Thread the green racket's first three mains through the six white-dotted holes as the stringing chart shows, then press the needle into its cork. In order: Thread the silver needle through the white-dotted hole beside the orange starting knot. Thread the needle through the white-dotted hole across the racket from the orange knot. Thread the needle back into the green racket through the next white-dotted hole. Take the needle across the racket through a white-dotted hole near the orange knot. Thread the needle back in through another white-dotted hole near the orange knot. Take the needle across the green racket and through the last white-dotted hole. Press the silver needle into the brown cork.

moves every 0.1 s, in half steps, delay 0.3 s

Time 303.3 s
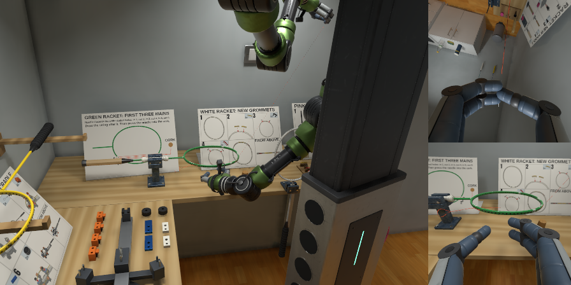C524 R504659531482524595597490521029t500476645i512522646m488522646e589580492 L617518602583554513476514596000t500505628i512495630m488496630e549540517

hold
hold
hold
hold
hold
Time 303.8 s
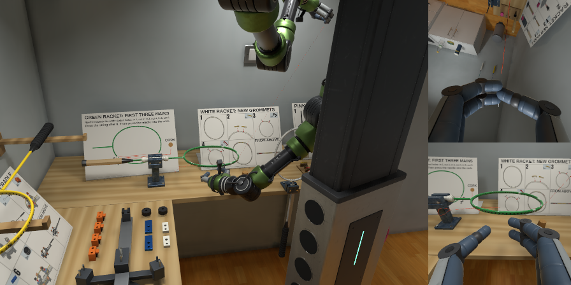C524 R504659531482524595597490521029t500476645i512522646m488522646e589580492 L617518602583554513476514596000t500505628i512495630m488496630e549540517

hold
hold
hold
hold
hold
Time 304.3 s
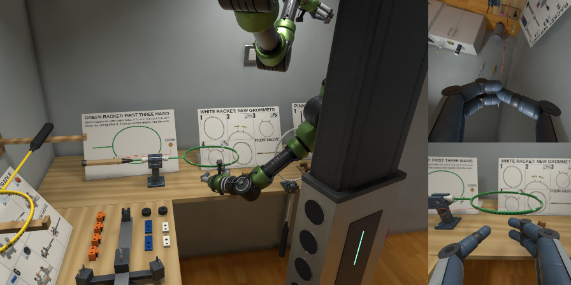C524 R504659531482524595597490521029t500476645i512522646m488522646e589580492 L617518602583554513476514596000t500505628i512495630m488496630e549540517

hold
hold
hold
hold
hold
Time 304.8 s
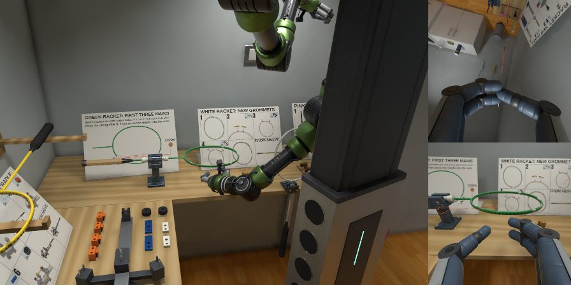C524 R504659531482524595597490521029t500476645i512522646m488522646e589580492 L617518602583554513476514596000t500505628i512495630m488496630e549540517

hold
hold
hold
hold
hold
hold
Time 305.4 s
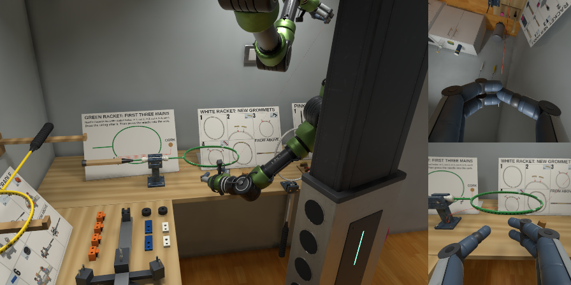C524 R504659531482524595597490521029t500476645i512522646m488522646e589580492 L617518602583554513476514596000t500505628i512495630m488496630e549540517

hold
hold
hold
hold
hold
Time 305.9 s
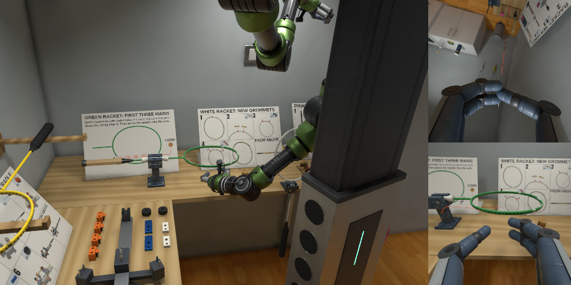C524 R504659531482524595597490521029t500476645i512522646m488522646e589580492 L617518602583554513476514596000t500505628i512495630m488496630e549540517

hold
hold
hold
hold
hold
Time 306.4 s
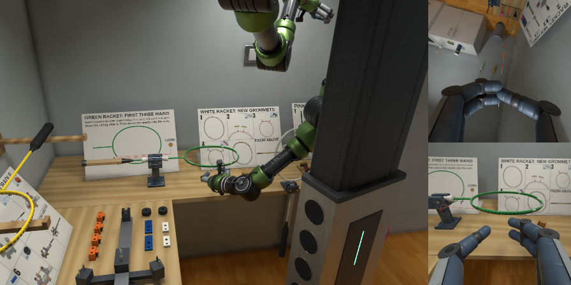C524 R504659531482524595597490521029t500476645i512522646m488522646e589580492 L617518602583554513476514596000t500505628i512495630m488496630e549540517

hold
hold
hold
hold
hold
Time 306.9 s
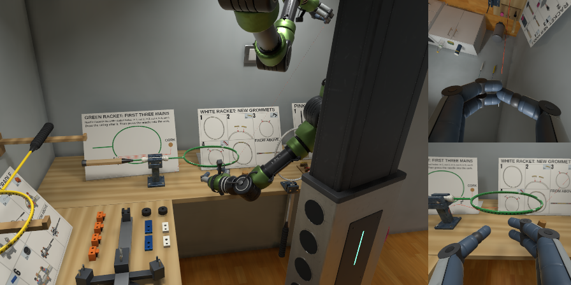C524 R504659531482524595597490521029t500476645i512522646m488522646e589580492 L617518602583554513476514596000t500505628i512495630m488496630e549540517

hold
hold
hold
hold
hold
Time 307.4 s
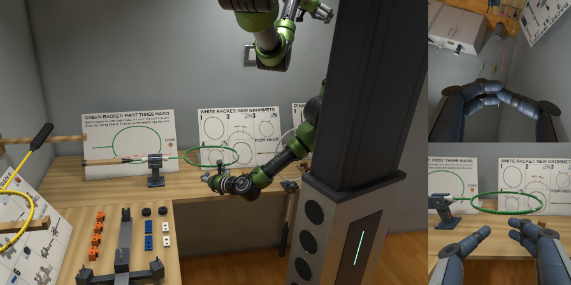C524 R504659531482524595597490521029t500476645i512522646m488522646e589580492 L617518602583554513476514596000t500505628i512495630m488496630e549540517

hold
hold
hold
hold
hold
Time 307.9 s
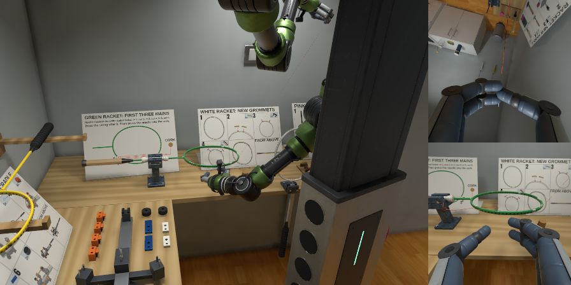C524 R504659531482524595597490521029t500476645i512522646m488522646e589580492 L617518602583554513476514596000t500505628i512495630m488496630e549540517

hold
hold
hold
hold
hold
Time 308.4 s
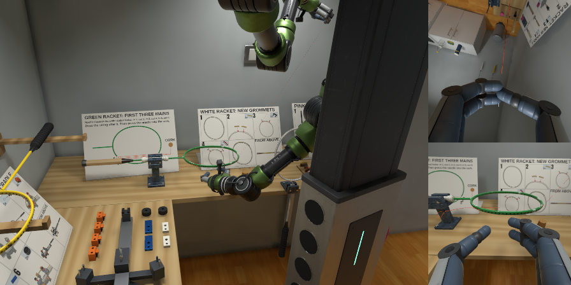C524 R504659531482524595597490521029t500476645i512522646m488522646e589580492 L617518602583554513476514596000t500505628i512495630m488496630e549540517

hold
hold
hold
hold
hold
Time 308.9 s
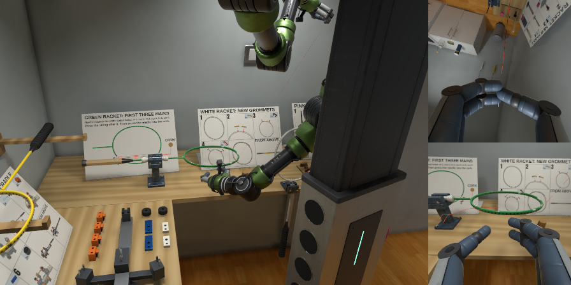C524 R504659531482524595597490521029t500476645i512522646m488522646e589580492 L617518602583554513476514596000t500505628i512495630m488496630e549540517

hold
hold
hold
hold
hold
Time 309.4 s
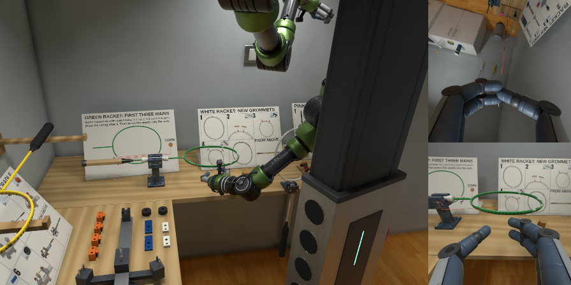C524 R504659531482524595597490521029t500476645i512522646m488522646e589580492 L617518602583554513476514596000t500505628i512495630m488496630e549540517

hold
hold
hold
hold
hold
